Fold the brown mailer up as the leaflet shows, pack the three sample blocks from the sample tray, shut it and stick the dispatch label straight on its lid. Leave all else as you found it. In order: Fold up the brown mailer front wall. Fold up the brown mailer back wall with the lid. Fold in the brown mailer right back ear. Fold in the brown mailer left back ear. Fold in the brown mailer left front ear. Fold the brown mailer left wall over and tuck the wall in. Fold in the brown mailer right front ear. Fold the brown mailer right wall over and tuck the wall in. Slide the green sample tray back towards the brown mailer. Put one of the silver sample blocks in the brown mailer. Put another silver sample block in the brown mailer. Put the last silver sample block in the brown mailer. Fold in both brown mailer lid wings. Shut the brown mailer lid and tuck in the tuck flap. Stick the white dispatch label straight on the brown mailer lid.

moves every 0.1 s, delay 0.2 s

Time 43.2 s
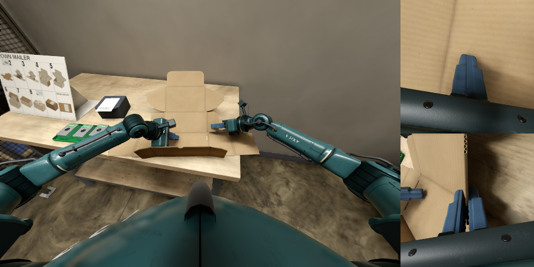C547 R519609360422545544561539569006e609580278 L478615348545577546499551414000e396577276 E500547

R497509495521492497500
R498510495520491497500
R497511496518491496500
R497511496516492496500
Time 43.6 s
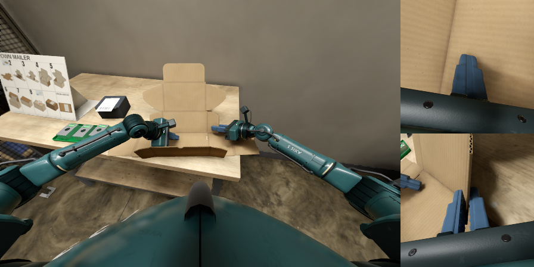C547 R519609358417530548553516583008e608587271 L478615348545577546499551414000e396577276 E500547

R497513498511495497500
R497515499505497497500
R496515498501495496500
R494514496500492496500
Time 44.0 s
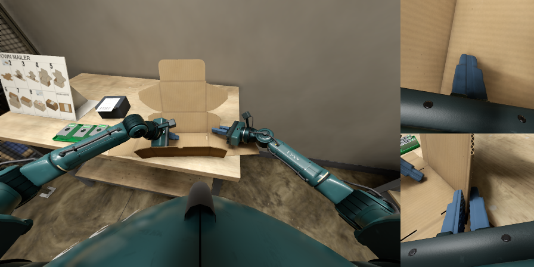C547 R519610357414522546547501588008e604593267 L478615349545577546499551414000e396577276 E500547

R493512495500491496500
R493509495500492497500
R494508498500498498500
R495507502501503499500
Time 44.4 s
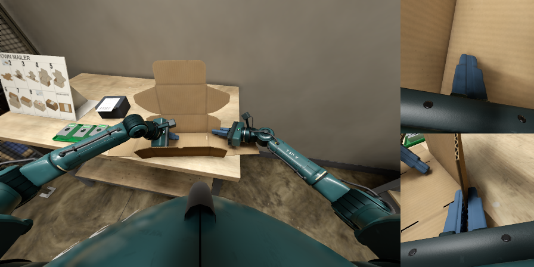C547 R519611355411524538539501592004e604593268 L478615348545577546499551414000e395577276 E500547

R495506502501503500500
hold
R495506502
hold
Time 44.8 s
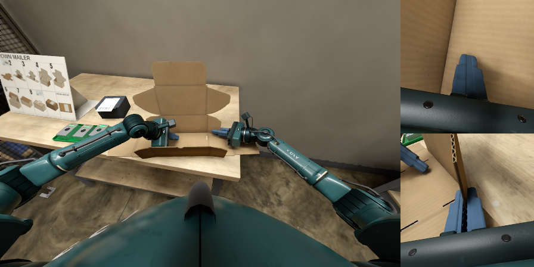C547 R519612355412525540541500591003e604593268 L478615348545577546499551414000e395577276 E500547

R495506502501501499500
R495506502504500498500
R495506501507500497500 L501511496
R495506501506500497500 L501502495
L498493494496501499500
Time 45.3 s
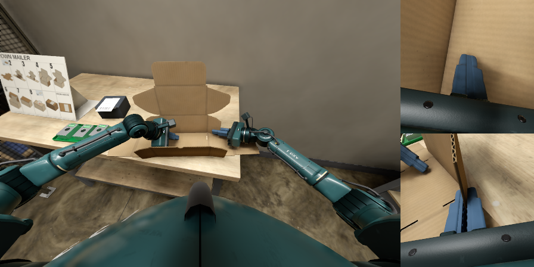C547 R519612355412525540541498591003e604593267 L478615348545577546499551414000e396577276 E500547

L489488496493501494500
L477486500490501489500
L468488501488501486500
L465490501487501485500
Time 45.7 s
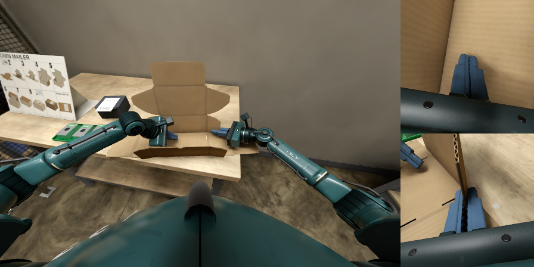C547 R518611355412525541541494591004e604593267 L475611346549578539501545411000e391573273 E500547

L465491501487502484500
R499505500501500499500 L465491502487501484500
L464493504487499484500
L463495505488497484500
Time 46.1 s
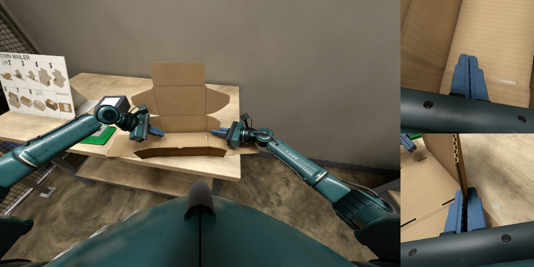C547 R518612355412525541541494591004e604593267 L460606347567570524507526404000e386570267 E500547

L462498507488495484500
L465501508488494486500
L479502506493496492500
L493501502
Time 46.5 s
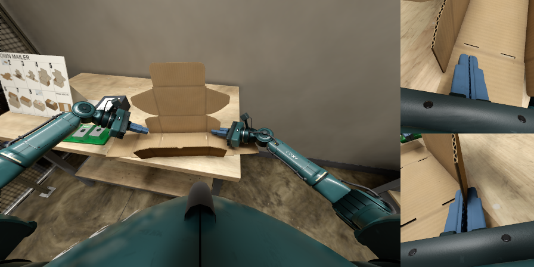C547 R518611355412524540540494591003e604593267 L443604349581556516516506401000e386571266 E500547

L500501500499500500500
hold
L500501501500500500500
hold
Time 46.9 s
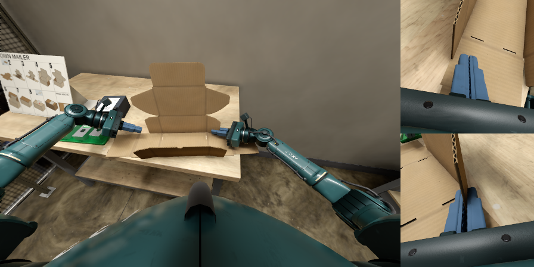C547 R518611355412524540540494591003e604593267 L440604350584553516518500402000e386571266 E500547

L500501504500499499500
R499507501 L502502520502491493500
R499508501 L504503535504483488500
L510504529503485489500
L517502516502491493500
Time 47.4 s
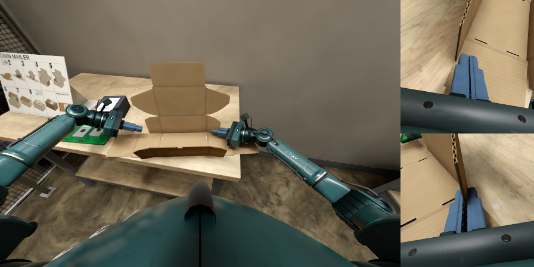C547 R518612355412524540540495591003e604593267 L440604356585546524527501404000e389575268 E500547

L519501500501495497500e498504493
L516501489e492500487
L510501480500500499500e489499482
L509501476e489498481
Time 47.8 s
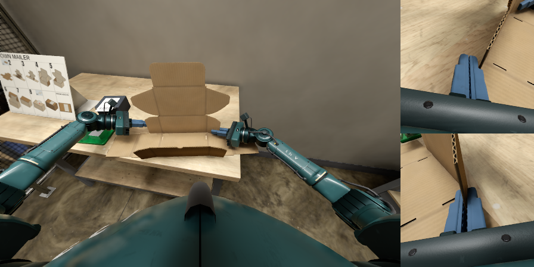C547 R518612355412525540540495591003e604593267 L447605360585538536539500408000e389577265 E500547

L511500476501503498500
L516500478501506498500
L521499482500507498500
L525500487500506498500
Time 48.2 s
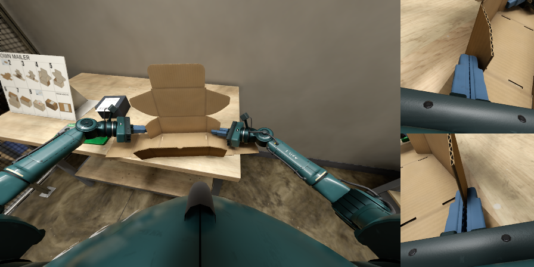C547 R518612355411525539539494592002e604593268 L452605350587536534537501407000e386577258 E500547

L527501494500504499500
L528501500
L526500507500499500500
L524500512500497499500
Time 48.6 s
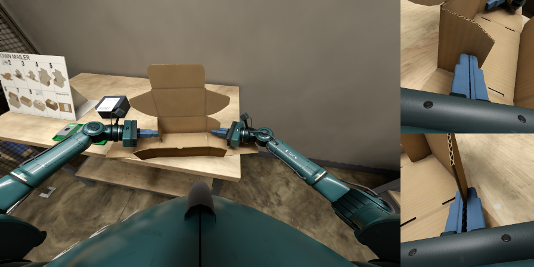C547 R518612355412525540540494592002e604593268 L462604345590534528530500405000e388580260 E500547

L522501518500496500500
L518501521500495500500
L510501514
L500500504500500501500
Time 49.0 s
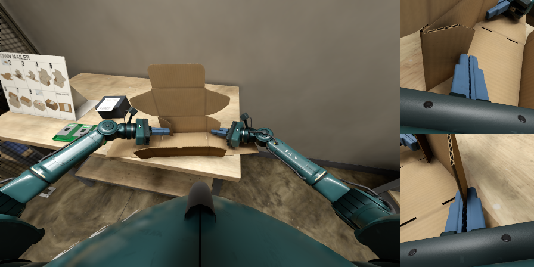C547 R518612355412525540540494592002e604593268 L471604350589534531533500406000e392582264 E500547

L484500492499504503500
L469499484498507505500
L461498480498510508500
L459498480498511511500
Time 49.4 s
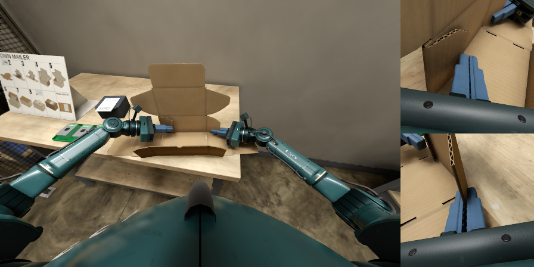C547 R518612355412525541541494591002e604593268 L471604352588536531533500406000e392581266 E500547

L457498482497512514500e483474496
L455498483497513515500
L455498483497513516500
L458499484498512515500
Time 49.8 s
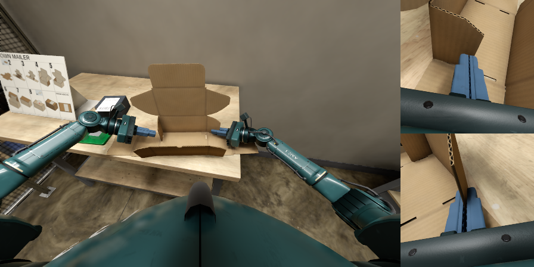C547 R518612355412525541541494591002e604593268 L452603342584553514516501401000e383570262 E500547

L474499490498508510500
L490500497499503504500
R499507499
hold
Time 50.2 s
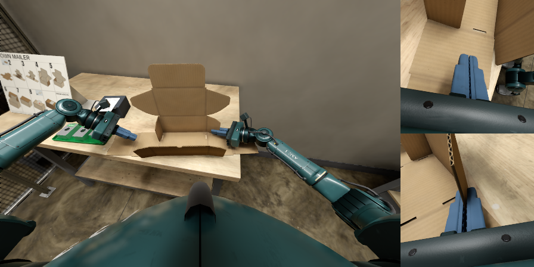C547 R518612355412525541541494591002e604593268 L438602337574567502502500400000e381565262 E500547

hold
hold
hold
L501501501
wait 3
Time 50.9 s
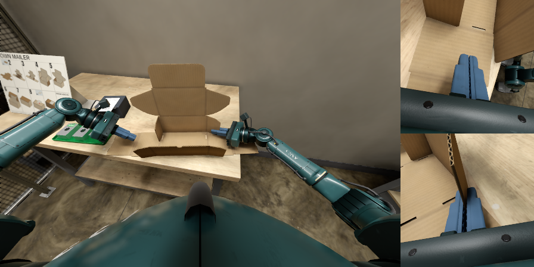C547 R518612355412525541541494591002e604593267 L438602337574567502502500400000e381565262 E500547

L500505480503500504540
L501509459506500508540
L501510450507500510540
L501510451506500510540
L502511453506500509540
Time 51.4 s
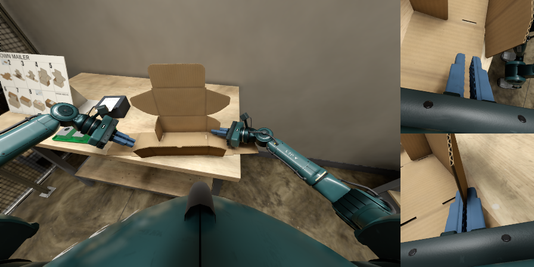C547 R518612355412525541541494591002e604593267 L438604328570571505502505400013e377561254 E500547

L506512458505500508540
L518515475503500505536
L529517495501500502500
L525513511
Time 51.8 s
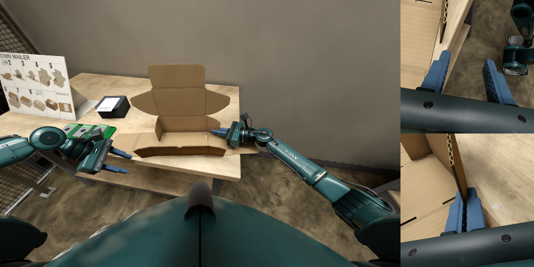C547 R518612355412525541541494591002e604593268 L440610306558580513501515401054e370545239 E500547

L514506520
L505499526
L502496528
L506495527e509514521
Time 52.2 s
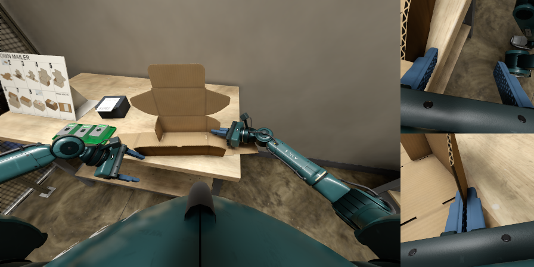C547 R518612355412525541541494591002e604593268 L449614312558581513501516401076e373557246 E500547

L512493525
L518489518501500500500
L522485510
L524484501
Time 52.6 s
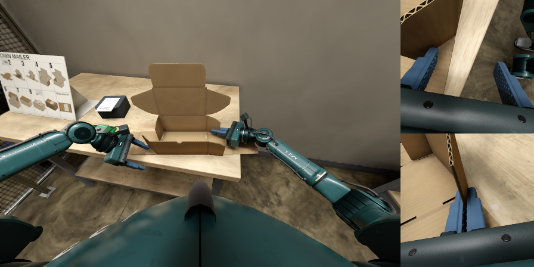C547 R518612356413525542542494590002e604593267 L452612321558581513501515401076e377562253 E500547

L524485495
L524487489
L522489488
L514494492
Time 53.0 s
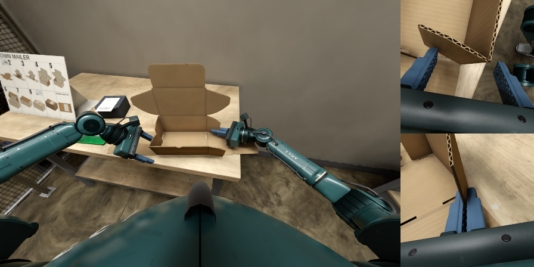C547 R518612356413525542542494591002e604593267 L463605322557581514501516401076e380565260 E500547

L505499497
hold
hold
hold
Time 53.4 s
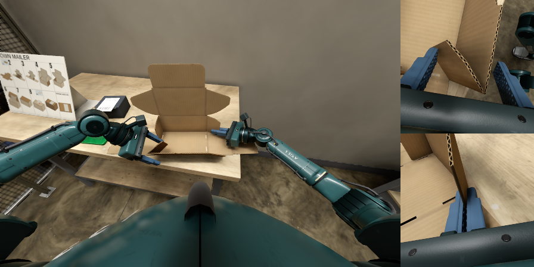C547 R518612356413525542542494591002e604593267 L467603319557581514501516401076e381566261 E500547

hold
L504501503500500500460
L508501505500500500460
L510501506500500500460
L510502506500500500460
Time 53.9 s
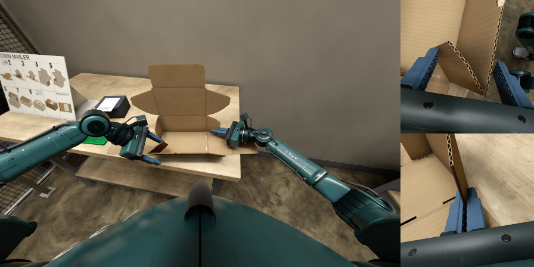C547 R518612356413525542542494591002e604593267 L469603320558581514501516401066e382567262 E500547

L510501506500500500460
L509501506499500500460
L506502506498500500500
L503502505497501500500
